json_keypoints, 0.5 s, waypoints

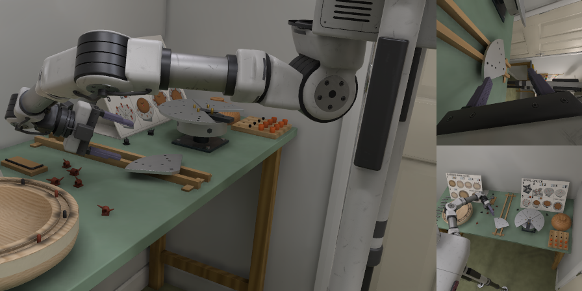R 699 -57 97, -65 -68 -33, -21 -25 94, 75. Base. Camera 42 824 468, 40 -86 -32, -89 -44 8
{"arm": {"points": [776.9, 24.7, 136.6, 708.9, -45.5, 52.3, 688.6, -69.3, 142.2]}, "base": [0.0, 0.0, 0.000]}

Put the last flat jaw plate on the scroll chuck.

{"arm": {"points": [767.3, 7.5, 92.3, 698.8, -61.8, 7.7, 677.8, -85.4, 97.5]}}
